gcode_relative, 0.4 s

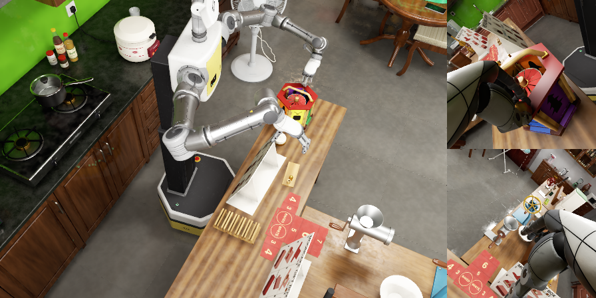R 558 -399 643, 0 0 -100, 100 0 0, 104, tips 9 -10 133, 25 112 135, 6 113 135, -11 113 131. L 537 413 204, 1 -3 -100, 17 99 -3, 10, tips 16 -37 134, 26 -62 135, 7 -63 136, -11 -46 60. Base. Camera 604 -1410 1898, -17 57 -80, 95 30 1

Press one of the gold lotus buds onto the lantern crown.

T1 G91 G1 X0.1 Y0.3 Z0.0
T2 G91 G1 X0.6 Y1.0 Z-0.5 A0.0 B0.0 C0.0 S8.0
T2 M100 (thumb) 0.0 17.1 5.8
T2 M100 (index) 1.8 -8.9 2.9
T2 M100 (middle) -0.3 -10.8 4.9
